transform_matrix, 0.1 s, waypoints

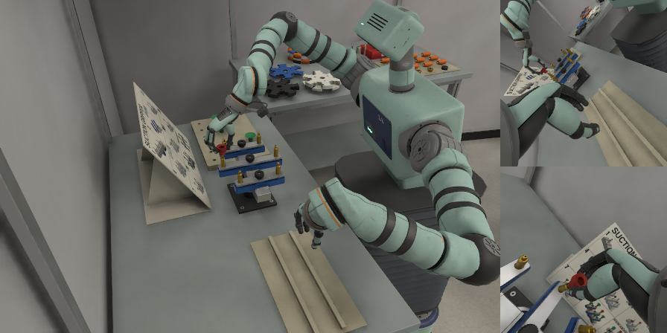R 589 16 173, 3 -1 -100, 98 20 2, 22, tips 13 20 105, 18 55 105, 3 54 105. L 442 356 139, 1 0 -100, -13 99 0, 36, tips 13 -15 104, 18 -64 105, 3 -63 105. Base. Camera 656 911 750, -13 -80 -58, -98 18 -3
right matrix: -0.196 0.980 0.027 0.589 0.981 0.196 -0.010 0.016 -0.015 0.025 -1.000 0.173; gripper: 0.022; thumb: 0.013 0.020 0.105; index: 0.018 0.055 0.105; middle: 0.003 0.054 0.105
left matrix: -0.992 -0.129 0.005 0.442 -0.129 0.992 0.000 0.356 -0.005 -0.001 -1.000 0.139; gripper: 0.036; thumb: 0.013 -0.015 0.104; index: 0.018 -0.064 0.105; middle: 0.003 -0.063 0.105
base: 0.000 0.000 0.000

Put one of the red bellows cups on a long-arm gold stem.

right matrix: -0.193 0.980 0.036 0.590 0.981 0.194 -0.002 0.016 -0.009 0.035 -0.999 0.170; gripper: 0.007; thumb: 0.013 0.027 0.104; index: 0.017 0.052 0.105; middle: 0.003 0.050 0.104
left matrix: -0.992 -0.129 0.005 0.442 -0.129 0.992 0.000 0.357 -0.005 0.000 -1.000 0.139; gripper: 0.035
base: 0.000 -0.001 0.001
